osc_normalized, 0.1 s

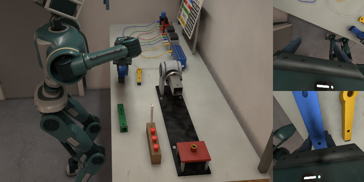R 361 75 47, 0 2 -100, 96 -29 0, 40. L 334 472 345, 0 0 -100, 0 -100 0, 110. Base. Camera 107 -1349 943, 19 79 -58, 97 -23 0

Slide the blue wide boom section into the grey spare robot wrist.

[-0.013, -0.136, 0.050, -0.001, -0.003, -0.193, 0.47, 0.000, 0.000, 0.000, 0.000, 0.000, 0.000, -1.00, 0.000, 0.000, 0.000]
